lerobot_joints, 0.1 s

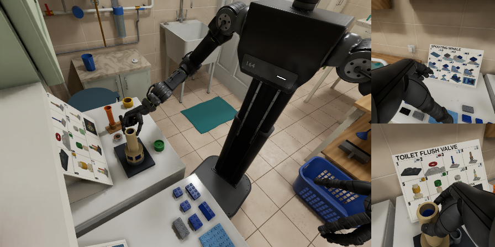R joints -5 34 -11 112 -2 -49 103, 525 -286 1042, 60 44 -67, 59 -81 0, 23, tips 11 14 104, 12 61 105, 5 38 53, -8 36 47, -19 35 43. L joints -6 70 15 131 66 -59 71, 463 279 1257, 21 -60 -77, -94 -34 1, 81, tips 13 10 103, 18 -89 104, 3 -90 105, -11 -90 102, -24 -88 86. Torso joints 938. Base. Camera 749 148 1581, -56 -42 -71, -67 74 9
{"right_j1.pos": -5.0, "right_j2.pos": 34.2, "right_j3.pos": -10.8, "right_j4.pos": 111.8, "right_j5.pos": -1.6, "right_j6.pos": -49.1, "right_j7.pos": 102.6, "right_grip.pos": 28, "right_thumb_x.pos": 10.6, "right_thumb_y.pos": 14.4, "right_thumb_z.pos": 104.2, "right_index_x.pos": 11.6, "right_index_y.pos": 61.4, "right_index_z.pos": 105.4, "right_middle_x.pos": 5.0, "right_middle_y.pos": 37.8, "right_middle_z.pos": 53.2, "right_ring_x.pos": -8.3, "right_ring_y.pos": 36.0, "right_ring_z.pos": 47.1, "right_little_x.pos": -18.5, "right_little_y.pos": 35.4, "right_little_z.pos": 42.8, "left_j1.pos": -6.4, "left_j2.pos": 69.7, "left_j3.pos": 14.8, "left_j4.pos": 131.2, "left_j5.pos": 65.6, "left_j6.pos": -58.7, "left_j7.pos": 71.1, "left_grip.pos": 100, "left_thumb_x.pos": 12.6, "left_thumb_y.pos": 10.3, "left_thumb_z.pos": 103.3, "left_index_x.pos": 17.7, "left_index_y.pos": -89.0, "left_index_z.pos": 104.3, "left_middle_x.pos": 3.3, "left_middle_y.pos": -89.5, "left_middle_z.pos": 105.3, "left_ring_x.pos": -10.6, "left_ring_y.pos": -90.1, "left_ring_z.pos": 102.1, "left_little_x.pos": -23.7, "left_little_y.pos": -87.9, "left_little_z.pos": 85.7, "t1.pos": 938.1, "forward.pos": 0.0, "left.pos": 0.0, "turn_left.pos": 0.0}

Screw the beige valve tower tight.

{"right_j1.pos": -6.7, "right_j2.pos": 17.8, "right_j3.pos": -7.6, "right_j4.pos": 111.8, "right_j5.pos": -24.9, "right_j6.pos": -54.3, "right_j7.pos": 114.2, "right_grip.pos": 10, "right_thumb_x.pos": 15.4, "right_thumb_y.pos": 38.0, "right_thumb_z.pos": 98.2, "right_index_x.pos": 15.5, "right_index_y.pos": 35.7, "right_index_z.pos": 97.2, "right_middle_x.pos": 5.1, "right_middle_y.pos": 37.8, "right_middle_z.pos": 53.1, "right_ring_x.pos": -8.3, "right_ring_y.pos": 36.1, "right_ring_z.pos": 46.9, "right_little_x.pos": -18.3, "right_little_y.pos": 35.5, "right_little_z.pos": 42.9, "left_j1.pos": -6.2, "left_j2.pos": 69.8, "left_j3.pos": 14.6, "left_j4.pos": 131.2, "left_j5.pos": 65.6, "left_j6.pos": -58.6, "left_j7.pos": 71.2, "left_grip.pos": 100, "left_thumb_x.pos": 12.6, "left_thumb_y.pos": 10.3, "left_thumb_z.pos": 103.3, "left_index_x.pos": 17.8, "left_index_y.pos": -89.0, "left_index_z.pos": 104.3, "left_middle_x.pos": 3.3, "left_middle_y.pos": -89.5, "left_middle_z.pos": 105.3, "left_ring_x.pos": -10.6, "left_ring_y.pos": -90.1, "left_ring_z.pos": 102.1, "left_little_x.pos": -23.7, "left_little_y.pos": -87.9, "left_little_z.pos": 85.8, "t1.pos": 937.6, "forward.pos": 0.1, "left.pos": 0.2, "turn_left.pos": 0.0}
